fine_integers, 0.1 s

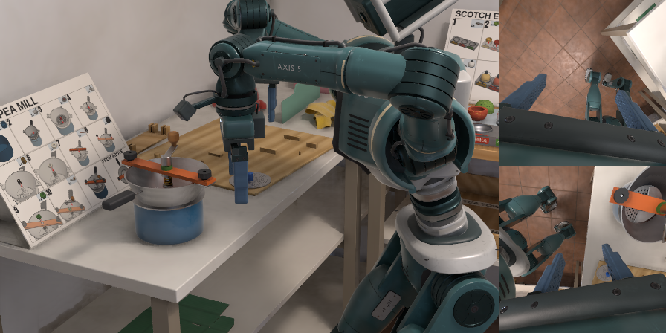R 319 -68 1127, 0 0 -100, 97 -26 0, 60. L 382 303 1136, 0 0 -100, 0 -100 0, 110. Base. Camera 469 1555 1658, -8 -93 -37, -100 9 -3
31860,-6816,112680,-24950,-19089,-20,6015,38226,30290,113602,-31415,-20,-9,11000,0,0,0

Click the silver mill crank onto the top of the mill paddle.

done
